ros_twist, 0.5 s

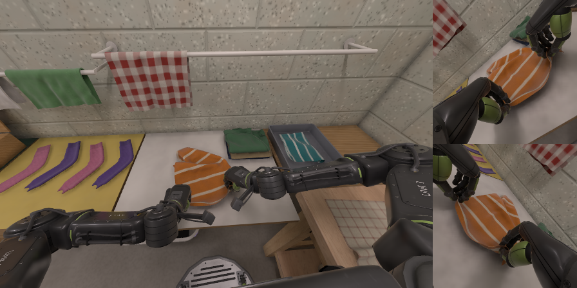R 379 -109 54, 8 5 -100, 87 48 10, 0, tips 17 44 122, 22 57 125, 4 53 124, -13 51 122, -28 53 109. L 339 64 55, 10 -1 -99, -99 11 -11, 0, tips 16 -44 122, 21 -57 125, 4 -55 124, -13 -53 121, -27 -55 110. Base. Head -8 45. Camera 102 -12 588, 70 -10 -71, -14 -99 0

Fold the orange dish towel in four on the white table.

right_twist: {linear: {x: 0.054, y: 0.022, z: 0.118}, angular: {x: 0.01, y: -0.05, z: -0.18}}
right_gripper: {position: 0.000}
right_thumb: {thumb_x: 0.000, thumb_y: 0.000, thumb_z: 0.000}
right_index: {index_x: 0.000, index_y: 0.000, index_z: 0.000}
right_middle: {middle_x: 0.000, middle_y: -0.002, middle_z: -0.001}
right_ring: {ring_x: 0.000, ring_y: 0.000, ring_z: 0.000}
right_little: {little_x: 0.000, little_y: -0.002, little_z: 0.000}
left_twist: {linear: {x: 0.070, y: 0.029, z: 0.111}, angular: {x: 0.00, y: -0.05, z: -0.10}}
left_gripper: {position: 0.000}
left_thumb: {thumb_x: 0.000, thumb_y: 0.000, thumb_z: 0.000}
left_index: {index_x: 0.000, index_y: 0.000, index_z: 0.000}
left_middle: {middle_x: 0.000, middle_y: 0.000, middle_z: 0.000}
left_ring: {ring_x: 0.000, ring_y: 0.000, ring_z: 0.000}
left_little: {little_x: 0.000, little_y: 0.000, little_z: 0.000}
cmd_vel: {linear: {x: 0.000, y: 0.000}, angular: {z: 0.000}}
head: {pan: 0.00, tilt: 0.00}
